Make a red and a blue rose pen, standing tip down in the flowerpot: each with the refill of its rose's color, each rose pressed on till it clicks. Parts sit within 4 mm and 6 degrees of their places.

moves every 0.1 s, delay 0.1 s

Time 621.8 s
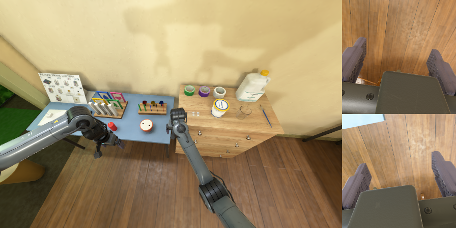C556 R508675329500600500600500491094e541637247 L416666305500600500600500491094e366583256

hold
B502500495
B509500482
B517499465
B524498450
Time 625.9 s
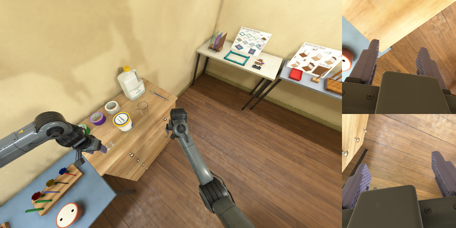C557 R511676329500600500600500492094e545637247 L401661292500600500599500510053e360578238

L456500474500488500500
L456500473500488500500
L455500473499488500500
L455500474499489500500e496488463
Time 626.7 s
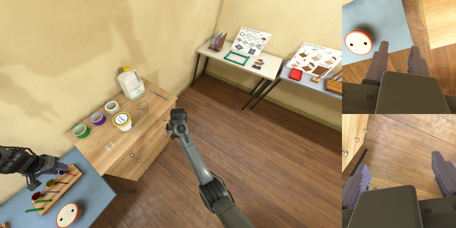C557 R511676329500600500600500492094e545637247 L361661268500600500590500543032e354565202

L455501474500489500500
L455501474500489500500
L456501474500488501500
L456501473500488501500e503498486
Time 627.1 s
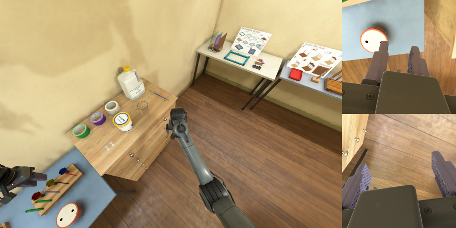C557 R511676329500600500600500492094e545637247 L342661256500600500582500558032e356561193

L455502474500488500500
L455502474500488500500
L456503474500488501500
L457503474500487501500
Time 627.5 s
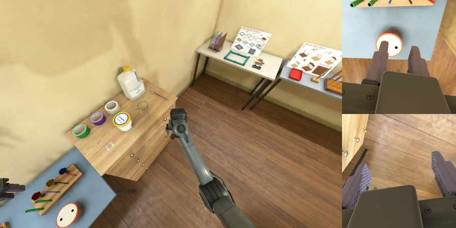C557 R511676329500600500600500492094e545637247 L322662245500600500570500572032e357560189

L460503476500488500500
L468502481500490500500
L478502487500493501500
L489501494500496501500
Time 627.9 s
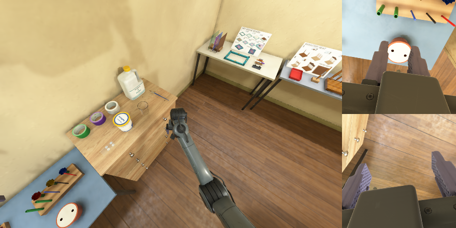C557 R511676329500600500600500492094e545637247 L307663235500600500557500582032e356560191

hold
hold
L500501500
R500504500e500503500 L500504500e500506500
R500510500e500510500 L500510500e500512500
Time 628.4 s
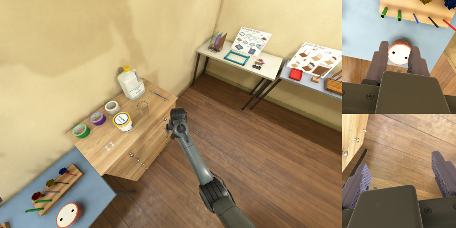C557 R511676329500600500600500492094e545637247 L305663234500600500555500584032e356561191

R500516499e500517500 L500516500e500518500
R500521500e500520500 L500521500e500521501
R500526500e499521499 L500526500e499522502
R500524500e499521499 L500524500e499521502
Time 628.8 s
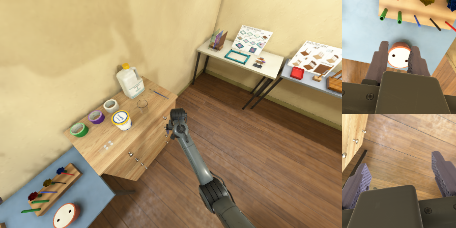C556 R509677327500600500600500491094e542638245 L302664234500600500555500583032e353562191

R500521500e500520500 L500521500e500521501
R500519501e500520500 L500519500e500520500
R500519500e500520500 L500520500e500520500
R500519500e500520500 L500520500e500520500
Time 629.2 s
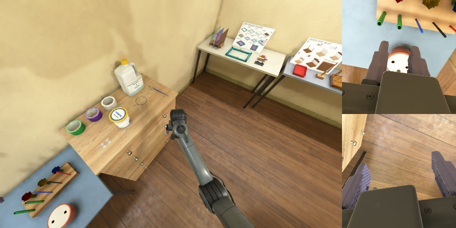C556 R510678329500600500600500492094e544638247 L304666234500600500555500584032e355562192

R500519500e500520500 L500519500e500520500
R500520500e500520500 L501519500e500520500
R500520500e500520500 L500519500e500520500
R500520500e500520500 L500520500e500520501
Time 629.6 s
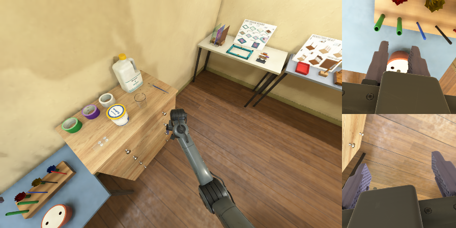C557 R509679328500600500600500492094e543639246 L304667234500600500555500584032e355563191

R500519500e500520500 L500519500e500520501
R500515500e500519501 L500515500e500519499
R500509500e501514502 L500509500e500514498
Re500506501
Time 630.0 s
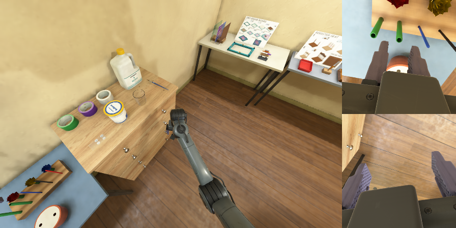C557 R507677329500600500600500491094e540637247 L300664237500600500556500583032e351562193

hold
hold
hold
hold
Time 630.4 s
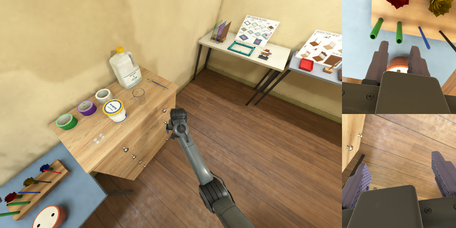C557 R509677330500600500600500492094e542639248 L303665236500600500555500583032e354563193

L502507499
L503515498
L505522498
R500500500 L506526498
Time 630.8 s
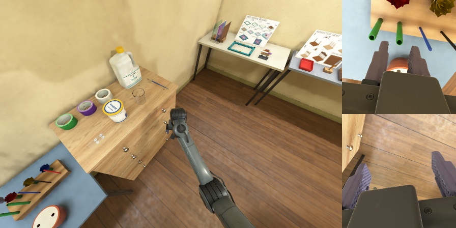C557 R509677330500600500600500492094e542639248 L303668236500600500555500584032e354564193

L504526499
L501525499
L500521500
L500517500
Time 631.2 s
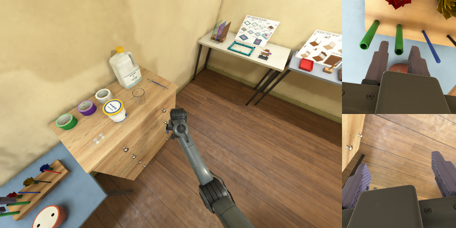C557 R509677330500600500600500492094e542639248 L305680235500600500555500583032e353567196

L500510500
hold
hold
L500499500500500500468
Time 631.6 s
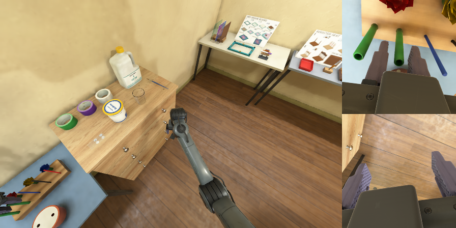C557 R509677330500600500600500492094e542639248 L305684235500600500555500583032e352569199

hold
hold
hold
hold
hold
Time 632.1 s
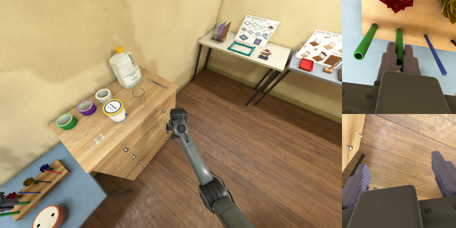C557 R509677330500600500600500492094e542639248 L305684235500600500555500583012e353569198

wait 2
L500491500
L500479500
L500465500
L503457499
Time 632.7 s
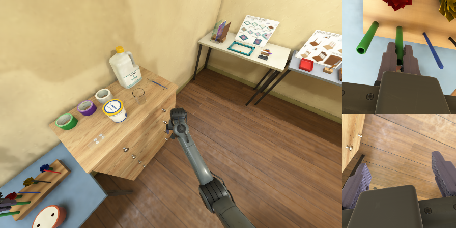C557 R509677330500600500600500492094e542639248 L305680235500600500555500584012e353567196

L517459496
L532468492
L543481489e513490464
L549492488
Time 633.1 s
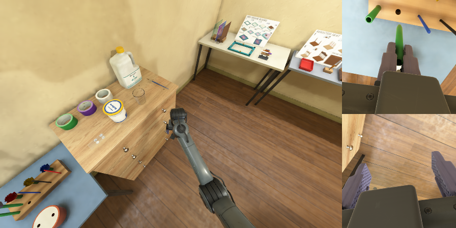C557 R509677330500600500600500492094e542639248 L312663234499600500555500583012e357559184

L552498487
L552500487
L551502488
L548503488e513499478
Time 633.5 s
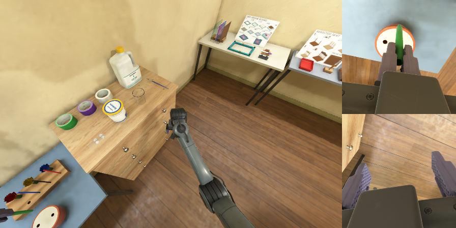C557 R509677330500600500600500492094e542639248 L334660228499600500555501583012e363556170

L537504491e509502485
L525506494e505502492
L512504497500500499500
hold
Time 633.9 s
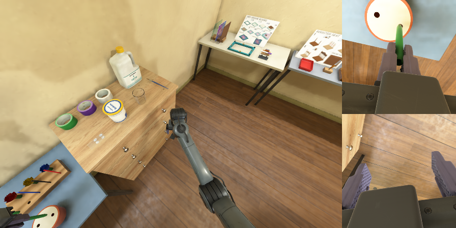C557 R509677330500600500600500492094e542639248 L350662224500600500555500583012e367556163

hold
hold
L501508500
L502516500
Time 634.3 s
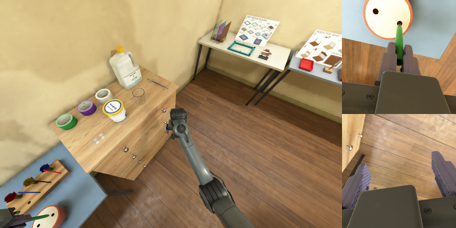C557 R509677330500600500600500492094e542639248 L351662224500600500555500583012e368556163

L502521500
L500523499
L500524499
L500522500
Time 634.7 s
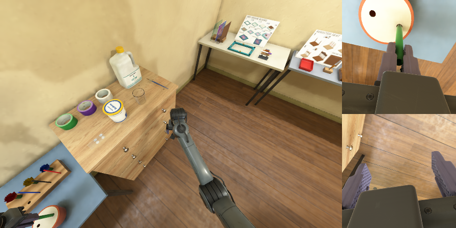C557 R509677330500600500600500492094e542639248 L352671224500600500555500583012e365559165

L500518500
L500513500500500500520e497508503
L500506500
L500502500
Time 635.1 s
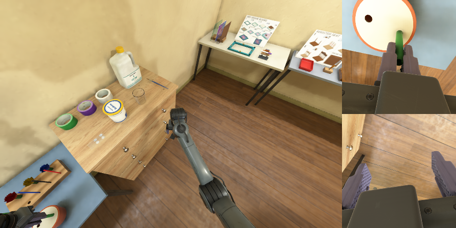C557 R509677330500600500600500492094e542639248 L352679224500600500555500583012e363562168

hold
hold
hold
hold
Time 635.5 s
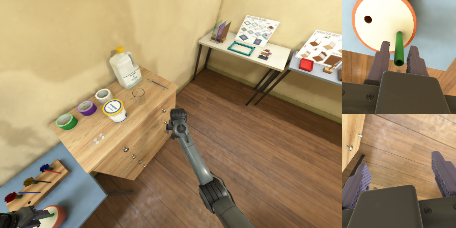C557 R509678330500600500600500492094e542639248 L352680224500600500555500583032e363563168

hold
L500498500
L500491500
L500481500
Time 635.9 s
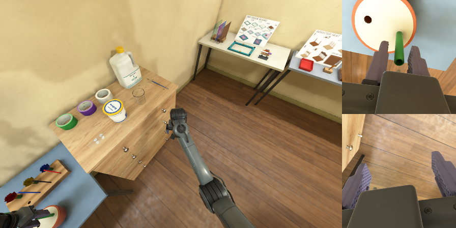C557 R509677330500600500600500492094e542639248 L352679224500600500555500583032e363563168

L499469500
L495462500
L478471500e504492497
L461485501e497499505
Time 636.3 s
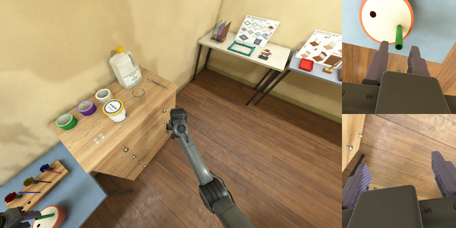C557 R509677330500600500600500492094e542639248 L351667224500600500555500583032e366557164

L453494502
L451499502
L450500501
L450500501
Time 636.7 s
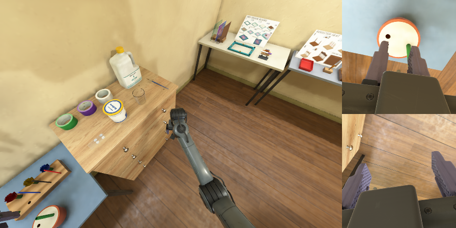C557 R509678330500600500600500492094e542639248 L332663224501600500555500583032e363557169

L450500501
L451501501
L455507501
L461513501
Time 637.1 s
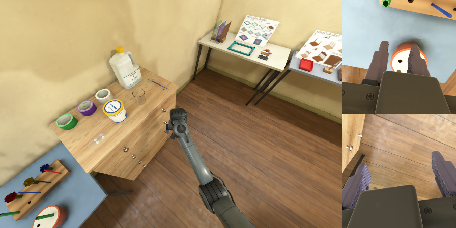C557 R509678330500600500600500492094e542639248 L310663225501600500555500583032e358559181

L475517501
L489517500
L497512500
hold
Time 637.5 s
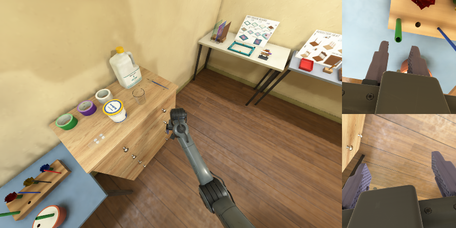C557 R509678330500600500600500492094e542639248 L298670225501600500555500583032e354564191

hold
hold
L501508499
L501516499
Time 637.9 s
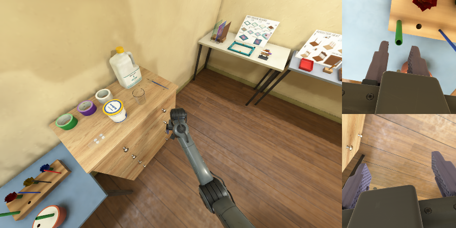C557 R509678330500600500600500492094e542639248 L298671225500600500555500583032e354564192

L501521500
L500523500
L500521499
L500517500
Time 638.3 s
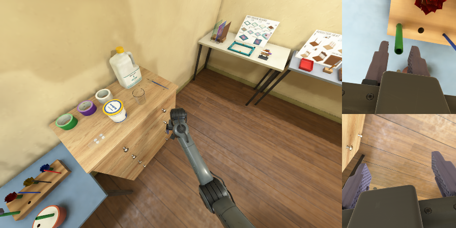C557 R509678330500600500600500492094e542639248 L298679225500600500555500583032e353568195

L500510500
hold
hold
L500500500500500500468
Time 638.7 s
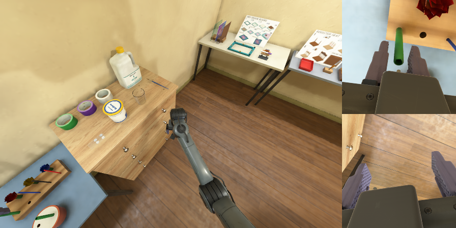C557 R509678330500600500600500492094e542639248 L298684225500600500555500583032e353570197

L500500500
hold
hold
hold
hold
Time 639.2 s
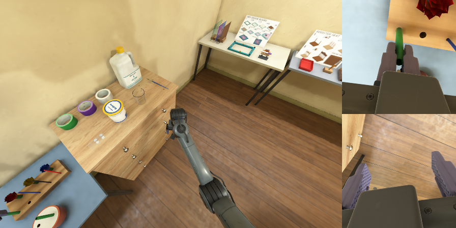C557 R509678330500600500600500492094e542639248 L298684225500600500555500583012e353570197

hold
hold
L500491500e501500493
L500480500
L500468500
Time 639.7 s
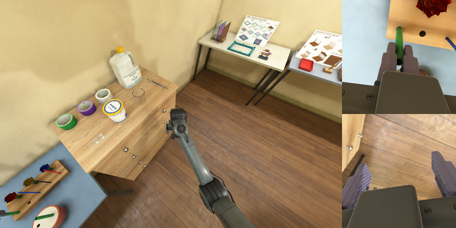C557 R509678330500600500600500492094e542639248 L298681225500600500555500583012e353569196

L502460499
L512460496
L525465493
L537478490
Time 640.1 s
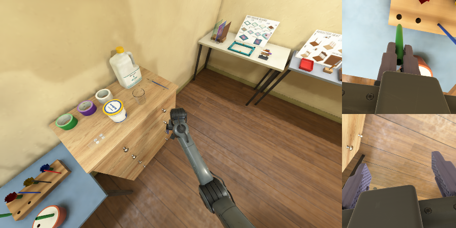C557 R509677330500600500600500492094e542639248 L302665224500600500555500583012e355562187

L545490488
L549497487
L549500487
L547502488
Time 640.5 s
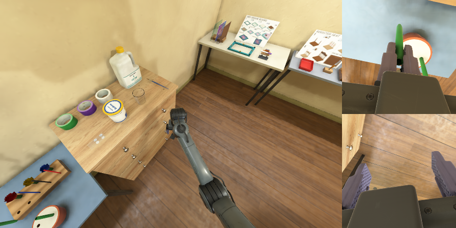C557 R509677330500600500600500492094e542639248 L321660219500600500555500583012e363556171

L544503489e516499475
L534504491
L522506494
L510504498
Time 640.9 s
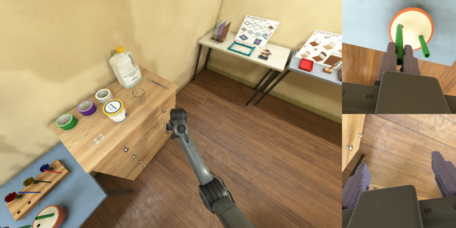C557 R509678330500600500600500492094e542639248 L338662214500600500555500583012e369555160

L503501500
hold
hold
L501508499
L502516498
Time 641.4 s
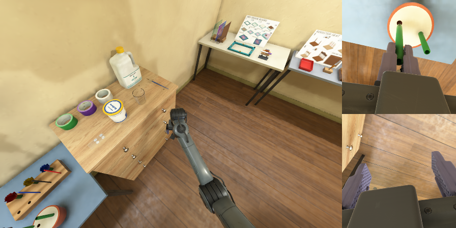C557 R509678330500600500600500492094e542639248 L340662214500600500555500583012e370555159

L502521499
L501523500
L500523500
L500522499
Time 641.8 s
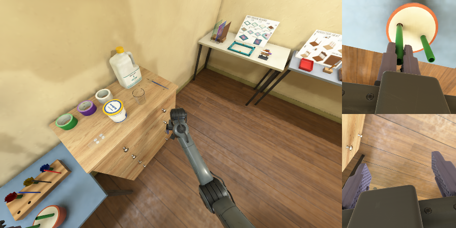C557 R509678330500600500600500492094e542639248 L340671214501600500555500583012e368558161

L500518500e496511504
L500513500500500500520e497509503
L500507500e499505500
hold
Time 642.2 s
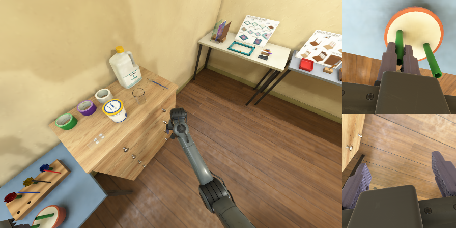C557 R509677330500600500600500492094e542639248 L340679214501600500555500583012e366562163

hold
hold
hold
hold
